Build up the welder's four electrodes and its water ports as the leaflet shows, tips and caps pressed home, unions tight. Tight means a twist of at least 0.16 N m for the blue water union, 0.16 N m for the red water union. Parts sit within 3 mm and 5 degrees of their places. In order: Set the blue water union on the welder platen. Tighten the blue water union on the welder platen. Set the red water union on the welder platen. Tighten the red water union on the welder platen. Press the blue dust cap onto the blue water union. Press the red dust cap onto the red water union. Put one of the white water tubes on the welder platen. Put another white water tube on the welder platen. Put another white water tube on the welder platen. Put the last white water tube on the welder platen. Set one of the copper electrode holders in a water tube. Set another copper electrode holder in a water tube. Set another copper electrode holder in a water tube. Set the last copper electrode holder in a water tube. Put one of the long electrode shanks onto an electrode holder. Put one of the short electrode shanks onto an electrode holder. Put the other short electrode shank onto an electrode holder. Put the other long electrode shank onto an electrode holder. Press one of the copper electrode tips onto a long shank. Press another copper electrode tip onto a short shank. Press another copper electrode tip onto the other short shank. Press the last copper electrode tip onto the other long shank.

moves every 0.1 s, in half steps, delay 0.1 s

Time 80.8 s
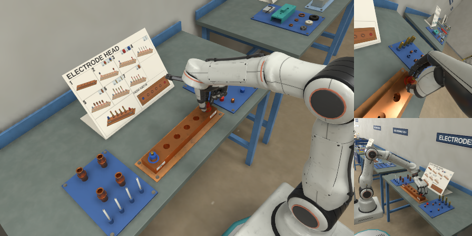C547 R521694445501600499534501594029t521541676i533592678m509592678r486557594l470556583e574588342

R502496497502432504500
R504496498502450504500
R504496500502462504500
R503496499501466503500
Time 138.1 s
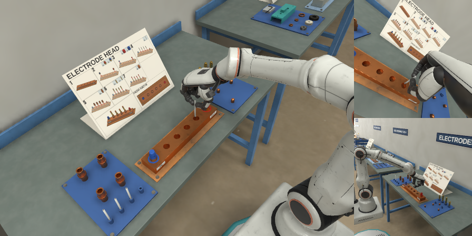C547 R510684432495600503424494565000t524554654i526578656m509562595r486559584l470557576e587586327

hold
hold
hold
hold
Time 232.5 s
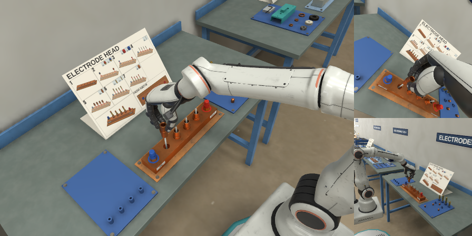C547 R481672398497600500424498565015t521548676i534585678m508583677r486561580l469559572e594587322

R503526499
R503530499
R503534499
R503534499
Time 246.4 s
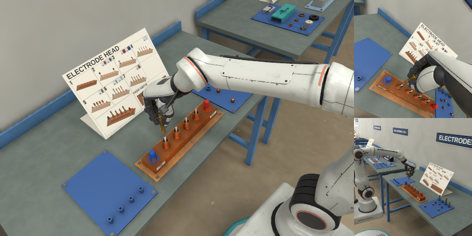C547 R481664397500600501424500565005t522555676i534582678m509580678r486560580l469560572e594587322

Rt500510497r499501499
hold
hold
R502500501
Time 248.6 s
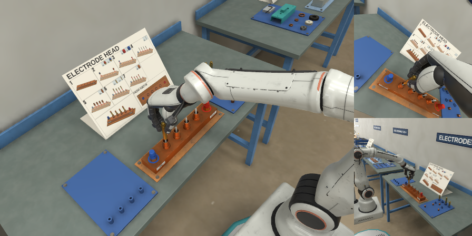C547 R482674398495600501424496565005t521554676i534582678m509580678r485561579l469560572e595587321

hold
hold
hold
hold
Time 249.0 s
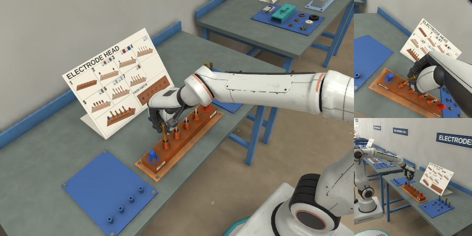C547 R482676398495600502424495565005t521554676i534582678m509580678r485561579l469560572e595587322

hold
R501502498
R501506498
R501510498
R502512501
R502518501
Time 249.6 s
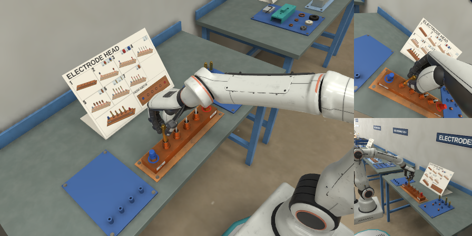C547 R481677397495600502425495565005t521554676i534582678m509580678r485561579l469560572e595587322

R503522499
R503520499
R502516501
R502510501
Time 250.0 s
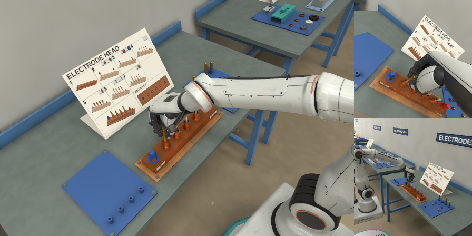C547 R482682397495600502424495565005t521554676i534582678m509580678r485561579l469560572e594587323

R503506499
hold
hold
hold
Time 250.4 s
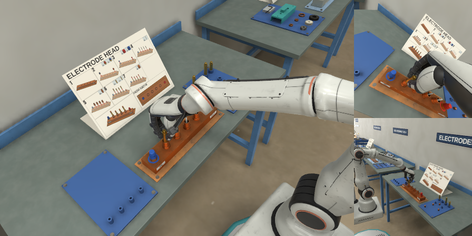C547 R482684397495600502425495565005t521555676i534582678m509580678r485561579l469560572e593587323

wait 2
R500500500500502500500t501505499i499496499m500498499
Rt500501500i500499500m500499500
R500500500499504502500t500499500i500501500m500501500
Rt500499500i500502500m500502500
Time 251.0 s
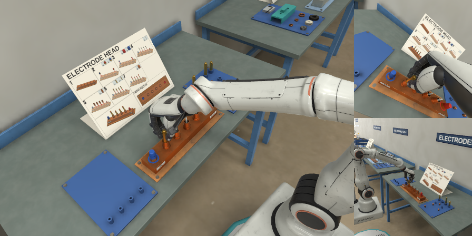C547 R481684398495600502425495566007t521553677i534582678m509580678r485561579l469560572e593587323

R503502499500502500500t500498500i500503500m500503500
R503496499500502500500t500497500i500503500m500503500
R502478501500502500500t500492500i500507500m500508500r500498505l501497503
R502458501m500506500l500498504
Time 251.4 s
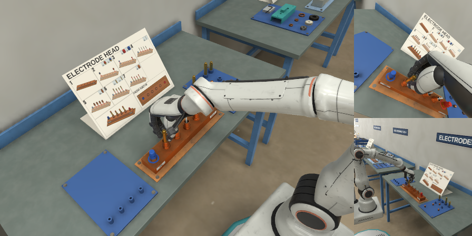C547 R482683397495600501427495568013t521551677i534585678m509584678r485561579l469560572e593587323

R503444502i500503500m500504500r500498510l501497508
R505444510i500499500r500499507l501499505
R514458542498500499500r500500505
R525478577r500500503l501500502
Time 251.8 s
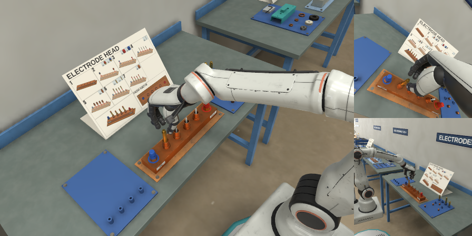C547 R482672399494600502427495568023t521545677i534589678m509589678r485558589l469556580e596587321

R530494596499500497500r500500503l500500502
R532498597l500500502
R533498598501500498500r500499502l500500502
R535500599l501500502
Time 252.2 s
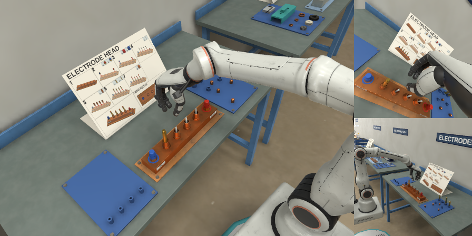C547 R488670419496600500426497568023t521544677i534589678m509589678r486558592l469556582e589586325

R533502598501500498500r500499501
R533504598l501499501
R533504595501498498500
R531506594
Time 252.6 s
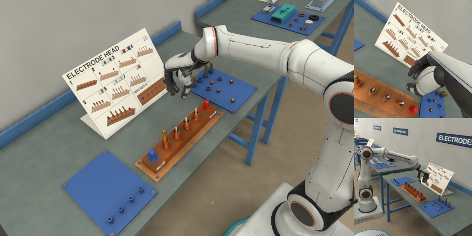C547 R495671441497600499426498567023t521544677i534589678m509589678r486557594l470556584e581587336

R532508597504500498500
R533510595
R533510595503500499500
R533514595501500498500
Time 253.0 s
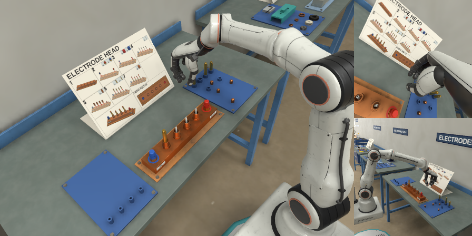C547 R502673462498600500425499566023t521544677i534589678m509589678r486557594l470555584e575590350

R532518593501500498500
R530524592
R527532585503500499500
R524540571
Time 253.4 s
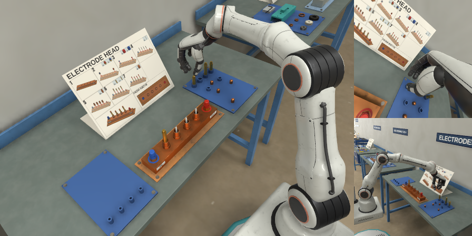C547 R508678483500600499425501566023t521544677i534589678m509589678r486557594l470555584e572596367

R516542543
R507536516
R500520500
hold
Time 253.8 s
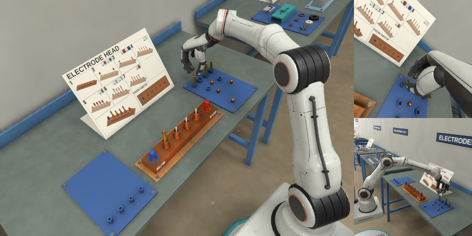C547 R511687491500600499425500566023t521544677i534589678m509589678r486557594l470555584e570602377

hold
hold
hold
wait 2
R499496497
